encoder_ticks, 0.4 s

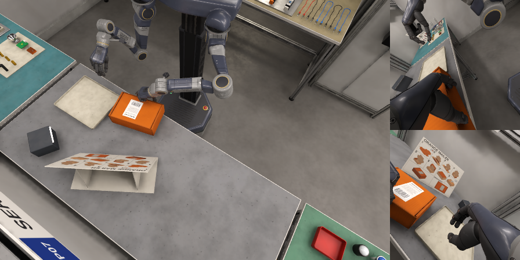R joints 37 19 -6 128 34 -99 -20, 436 -287 176, 27 5 -96, 95 16 28, 18, tips 15 30 124, 23 63 125, 6 63 125, -10 40 66, -22 39 60. L joints 27 84 -104 93 100 -42 -28, 421 -31 68, 0 0 -100, -5 100 0, 76, tips 16 -3 127, 23 -94 127, 7 -95 126, -10 -40 64, -21 -39 58. Torso joints 602. Base. Camera 981 475 1183, -41 -14 -90, -43 90 5
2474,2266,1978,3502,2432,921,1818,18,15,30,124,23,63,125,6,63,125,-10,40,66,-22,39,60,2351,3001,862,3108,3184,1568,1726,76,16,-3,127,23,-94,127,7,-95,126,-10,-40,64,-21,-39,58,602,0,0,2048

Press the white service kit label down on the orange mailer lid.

2474,2268,1978,3503,2432,918,1820,18,14,30,124,23,62,126,6,63,125,-10,40,65,-21,39,60,2363,2963,923,2990,3288,1451,1486,72,15,-5,126,23,-94,127,7,-94,126,-10,-40,61,-20,-39,55,601,0,0,2048
